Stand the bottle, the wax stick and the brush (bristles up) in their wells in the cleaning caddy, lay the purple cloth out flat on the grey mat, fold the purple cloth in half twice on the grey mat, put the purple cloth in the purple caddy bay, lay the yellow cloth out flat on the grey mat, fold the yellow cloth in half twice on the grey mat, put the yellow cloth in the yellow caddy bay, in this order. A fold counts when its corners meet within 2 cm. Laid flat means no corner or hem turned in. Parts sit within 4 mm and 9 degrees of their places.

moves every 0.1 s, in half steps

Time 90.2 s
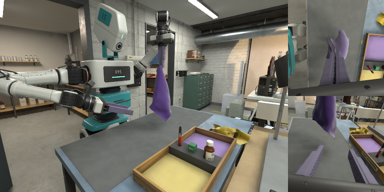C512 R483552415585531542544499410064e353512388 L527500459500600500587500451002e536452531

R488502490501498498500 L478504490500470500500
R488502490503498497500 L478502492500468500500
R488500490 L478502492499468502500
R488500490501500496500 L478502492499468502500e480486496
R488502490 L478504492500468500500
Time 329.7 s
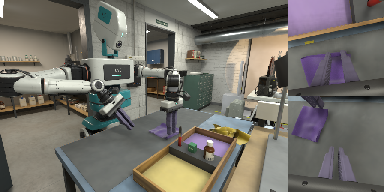C512 R486575418559580508451544425011e381513375 L536583416500600500427500432024e547512491

L500510500
L499510502
L497508503
L495506503
L493506505
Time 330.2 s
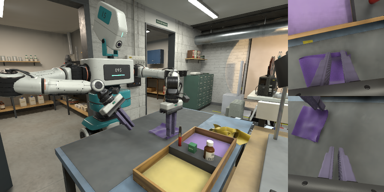C512 R486575418559580508451544425011e381513375 L535585417500600500427500432024e547513491

L495506506
L495508506
L495508503
L495508503
L495508503
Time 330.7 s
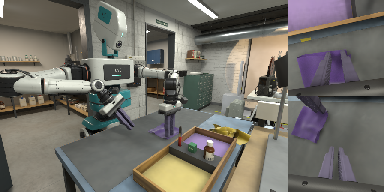C512 R486575418559580508451544425011e381513375 L534587418500600500427500432024e548514492

L497508503
L499506502
L499508502
L499508502
hold
L500500500
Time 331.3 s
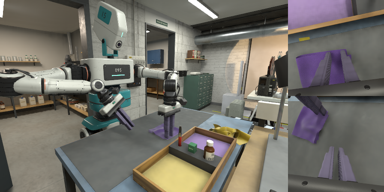C512 R486575418559580508451544424011e381512375 L533589419500600500427500432024e548515493

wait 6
L500502500
L502504501
L502506501
L500508500
L500508500501500498500
hold
hold
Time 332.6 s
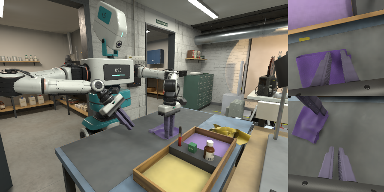C512 R486575418559580508451544424011e381513375 L533589419500600500427500432024e548515492

hold
L502506501
L502504501
L502500501
L504496501
L506494499
L504492498
L504490495
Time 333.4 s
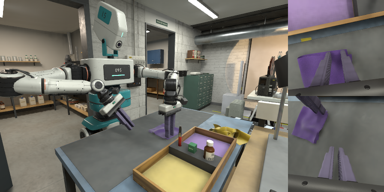C512 R486575418559580508451544425011e381513375 L534588419500600501427501432024e548515492

L505490494
L505490494
L505488494
L508484499
L510480503
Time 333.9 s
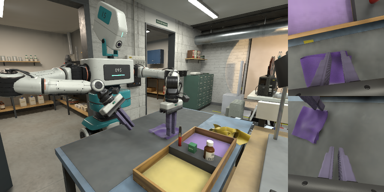C512 R486575418559580508451544425011e381513375 L536584417501600501427501432024e548513492

L514476509
L517472514
L519468518
L516468518
L513476513
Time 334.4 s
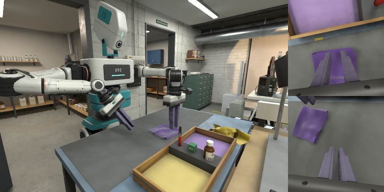C512 R486575418559580508451544424011e381513375 L540576421501600500427501432024e551510496

L508486509
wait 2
L500500500
hold
L497500500
L494502498
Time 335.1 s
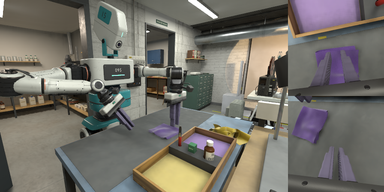C512 R486575418559580508451544425011e381513375 L541574422501600501427501432024e551509497

L487504494
L473508489
L460510483
L451512478e481500472
L448514476
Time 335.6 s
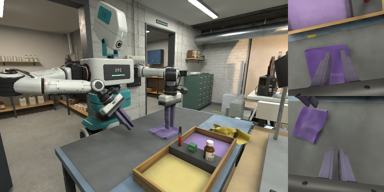C512 R486575418559580508451543424011e381512375 L532577419500600501427501432024e548510492

L452514477
L457516480
L469516485
L478518490
L487520494
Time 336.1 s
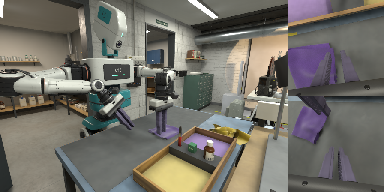C512 R486575418559580508451544425011e381512375 L522581414501600501427501432024e543512486

L490518497
L494512498
L496506499
hold
hold
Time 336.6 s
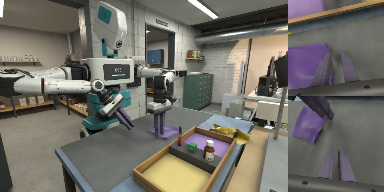C512 R486575418559580508451544424011e381512375 L520584413501600501427501432024e542514485

hold
L500502500
L500506500
L500510500
L500510500
L500510500
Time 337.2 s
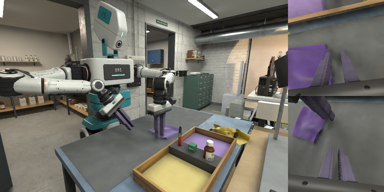C512 R486575418559580508451544425011e381512375 L520586413501600501427501432024e542514485

L497510500
L497512500
L498512499
L501510498
L500508500
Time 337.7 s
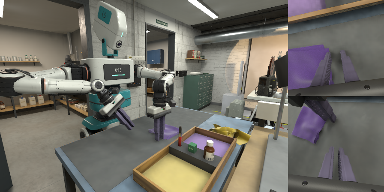C512 R486575418559580508451544425011e381512375 L520589413501600501427501432024e542516485

L498508499
L500500500
hold
hold
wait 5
L500502497
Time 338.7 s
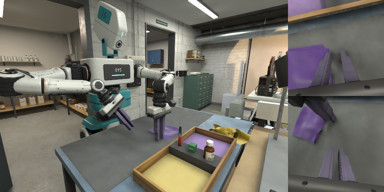C512 R486575418559580508451544425011e381512375 L520589413501600501427501432024e542516485

L501504496
L503502493
L506502492
L506504492
L506504492
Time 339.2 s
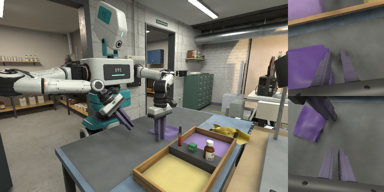C512 R486575418559580508451544424011e381512375 L521589412501600501427501432024e541516484

L508502491
L506502489
L505504491
L504502495
hold
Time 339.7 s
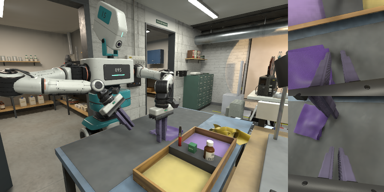C512 R486575418559580508451544424011e381512375 L522589410501600501427501432024e539516482

hold
hold
R500500500500500500515 L501500498
L501494498
R500498500 L500484500
R502498501 L502476501
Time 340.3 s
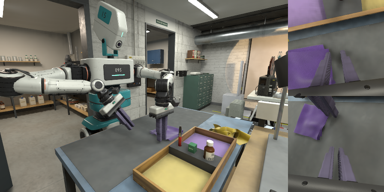C512 R486575418559580508451544425022e381512375 L522587409501600501427501432024e540516483

R503498503499498502500 L508470506
R507498503498494506500 L517466514
R515500507495490509500 L527466524500498500500
R518502510494486511500 L539468534500496500500
R520502514493484512500 L545468539500494500500
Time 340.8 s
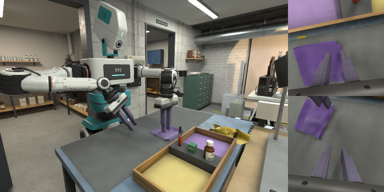C512 R489575420552585510455537419026e389511373 L530578416501600500428501430024e545512488

R523500513490482515500 L548470542500494500500
R523502513492482516500 L547474543499496502500e534486551
R523504516493482518500 L547480543496496502500
R525508517492482519500 L542488544493496502500
R527508517489480520500 L539496544489498504500
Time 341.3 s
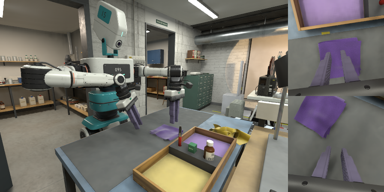C512 R496577424535593510465523409026e409507373 L542572428500600495431496427024e555509503

R527510517490480522500 L536500545485500503500
R529510518490482522500 L534502543485500503500
R529510518490482522500 L533504542485498503500e520506580
R527510517490480522500 L533504542483498505500
R527512517491480521500 L531504541483498505500
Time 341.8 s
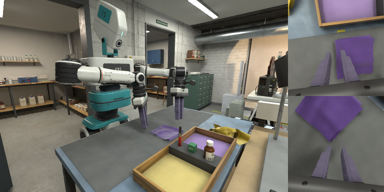C512 R503579429512599505480508402026e433504379 L552573440497598479432482428024e561512527

R527514517491482521500 L529502537485498503500
R523516513492486516500 L526500531487500503500
R517518511494490511500 L521500525490500502500
R511518506496494505500 L513500516
R505516504499498502500 L506500508
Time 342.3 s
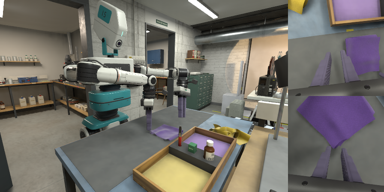C512 R508584432500600500490500401026e448505388 L557573447495595470433475430024e562514542

R502512501 L505500504500500500500
R501506498
R501502498 L502498501
hold
hold
hold
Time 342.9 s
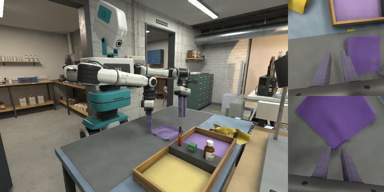C512 R508585432500600501490501401026e448506388 L558572447495595470433475430024e561514543

R500502500
R502504501
R502508501
R502510501
R502510501
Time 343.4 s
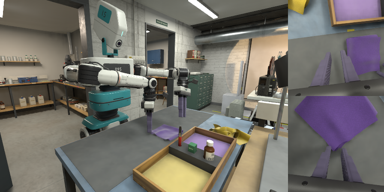C512 R509587432500600501490501401026e448506389 L558573447495595470433475430024e562514543

R502510501
R502510501
R503510500
R503508500
R500506500
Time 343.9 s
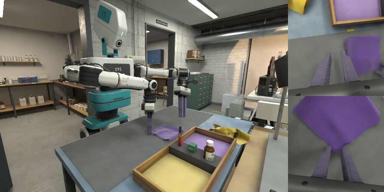C512 R509589433501600501490501401026e449508389 L558572447495595470433475430024e562514543

R500500500
hold
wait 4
R500500500502498501500
R500498500504498501500
R501498498506500499500
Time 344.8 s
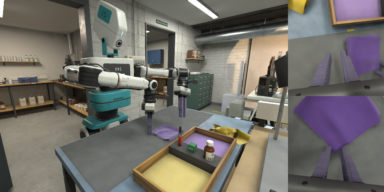C512 R509589433500600502491502400026e449508389 L558573447495595470433475430024e562514543

R503498500506500499500
hold
R500500503
hold
hold
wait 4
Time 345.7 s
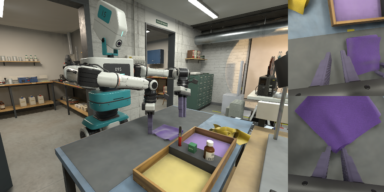C512 R509589433500600505491505401026e448508388 L558572447495595470433475430024e562514543

hold
R500502500
R500504500
R500506500
R500508500
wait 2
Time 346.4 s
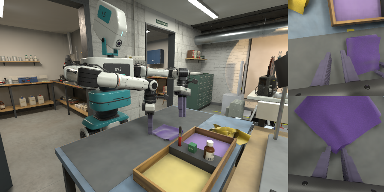C512 R510589433500600504491504401026e448509388 L558572447495595470433475430024e561514543

hold
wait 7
R500506500503500500497
hold
hold
R499506502500500500496
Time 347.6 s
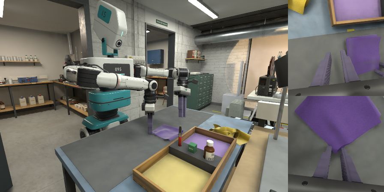C512 R510589433501600505491505401023e447509388 L558572447495595470433475430024e562514543

hold
R497508500500500503497
hold
R499506502500500500497
hold
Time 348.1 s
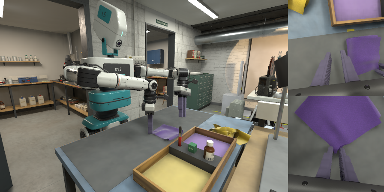C512 R510589433501600505490505401017e448509388 L558572447495595470433475430024e562514543

R498506499502500501497
hold
R499508502500500500497
hold
hold
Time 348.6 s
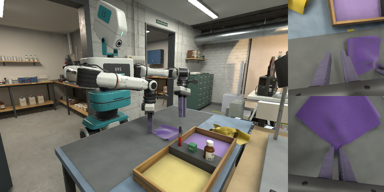C512 R510589433502600505490505401012e447509388 L558572447495595470433475430024e561514543

hold
R499506502
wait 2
R499506504
hold
R499508504
hold
R499506504
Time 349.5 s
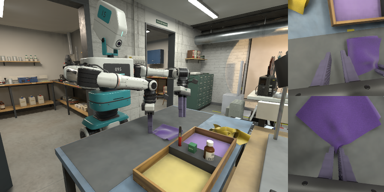C512 R510589433502600505490505401011e448509388 L558572447495595470433475430024e561514543

R499506504
R499506504
R499508504
R499506504
R499506504
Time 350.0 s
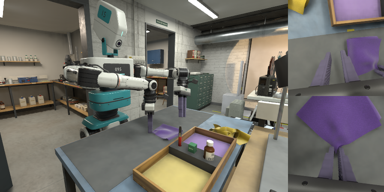C512 R510589434502600505490505401011e448509388 L558572447495595470433475430024e562514543

hold
hold
R499508502
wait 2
L500500500500500500494
L500502497502498501500
L498502496505494504500
L496502492508488506500
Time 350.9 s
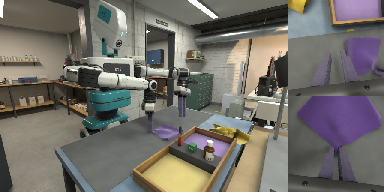C512 R510589434502600505490505401011e448509389 L557573447495596471434475429024e562514541

L494502485511484509494
L491506482514480511500
L491508480516478513496
L489508478516476513500
L489506478517476511497
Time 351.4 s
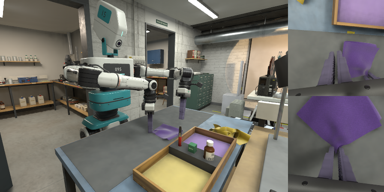C512 R510589434502600505490505401011e448509389 L555574442488598483453479414007e561514529

L489506478517476511500
L489506478516476513500
L488506480517476514500
L489506478517476514500
L489506478516476513500
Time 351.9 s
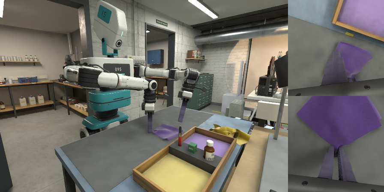C512 R510589434502600505490505401011e448509389 L552576436478598495476490403000e558514514

L488506480516476513500
L488510483514480511500
L487514487511484509500
L486520491506490505500
L487522494504494501500
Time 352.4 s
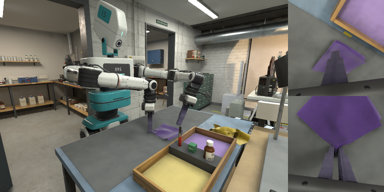C512 R510589434502600505490505401011e448509389 L548579432469595502494500400000e555516505

L487522497
L488520498
L493514499
R499508502500500503500 L497508500
hold
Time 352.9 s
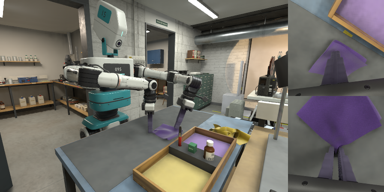C512 R510589434501600505490505401011e448509389 L546583431470595502495501400000e554518504

L500502500
hold
hold
hold
L500506500e502496501
L500510500
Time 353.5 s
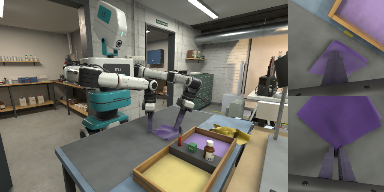C512 R510589434501600504490505401011e449509389 L545584432470595502495501400000e554518505

L503512500
L501512498
L500512500
L500512500
L502510501
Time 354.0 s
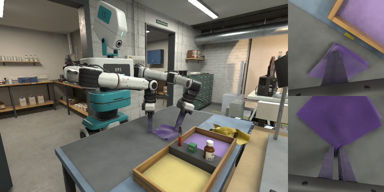C512 R510589434501600505490505401011e449509389 L545587431470595502495501400000e554519504

L502510501
L500510500
L500508500
R500500500500500500500 L500500500
hold
R501502498
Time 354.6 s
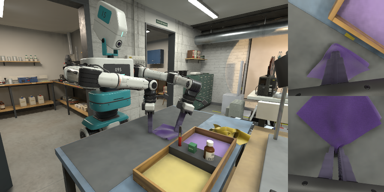C512 R510589435501600504490504401011e449509389 L546588432470595502495501400000e554520505

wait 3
L500502500
hold
L503504500
L506504499
L506504499
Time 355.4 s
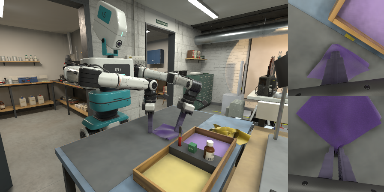C512 R510589434501600504490505401011e449509389 L546588432470595502495501400000e554520504

L506504499
L506504499
L508504499
L508504499
L507504501
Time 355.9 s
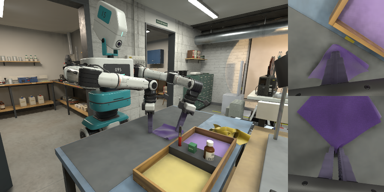C512 R510589434501600504490505401011e449509389 L547588431469595502495501400000e554520504

L507504501
L508504499
L507504501
L504504501
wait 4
L503502500
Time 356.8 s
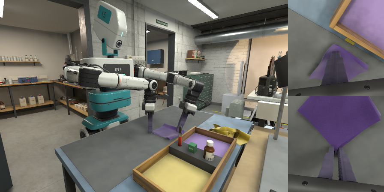C512 R510589434501600504490505401011e449509389 L549588431469595502495501400000e554520504

L503498500500500500500
L502492501
R500500500 L502484501
R500496500 L503478500500504497500
R500490500499500502500 L506474499498508493500
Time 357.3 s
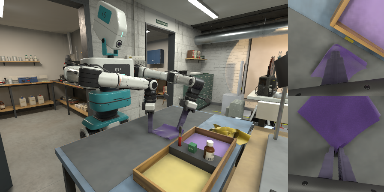C512 R510589434501600504490504401011e449509389 L549584431471596503493500400000e554518504

R498482499497500500500 L508472499497514487500
R498474499496500499500 L514470501497518485500
R495472496497502497500 L516474505494520482500
R494472495499506494500 L520476511491522482500
R488472493503510490500 L520482516489524486500
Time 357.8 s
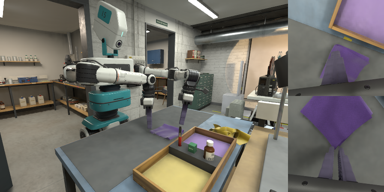C512 R509582434503600502488502401011e447505388 L553577433485599501477498403000e556513507

R480472489504514485500 L521484522484524487500
R474476487507516482500 L519488528482522490500
R473476486506518479500 L517490529481522492500
R473482483509520479500 L514492527482520493500
R473488483509520479500 L509492523484518495500e510494557
